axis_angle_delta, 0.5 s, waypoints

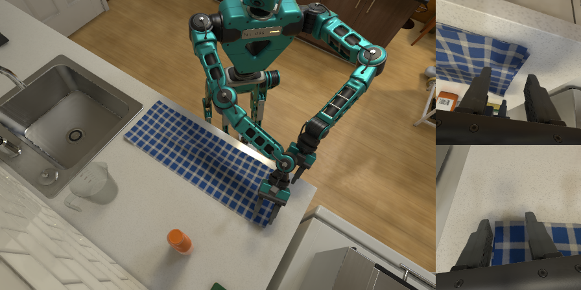R 729 -127 50, 63 -42 -65, -53 -85 3, 46. L 603 0 50, 45 -42 -79, 65 76 -4, 46. Camera 865 -345 933, -44 12 -89, 19 98 4

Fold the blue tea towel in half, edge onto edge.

right position: 0.8 -0.1 -2.8
left position: 0.7 -0.2 -3.0; rotation: -0.09 -0.19 -0.98 0.5
